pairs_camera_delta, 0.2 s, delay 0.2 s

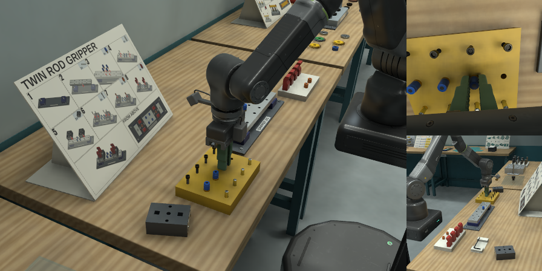R 50 63 969, -1 85 53, 46 -46 75, 13. Base. Camera 616, 1 -85 -53

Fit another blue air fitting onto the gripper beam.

position x=+5 y=-36 z=-2 grip=-13 | base forward=+0 left=+0 turn_left=+0.0
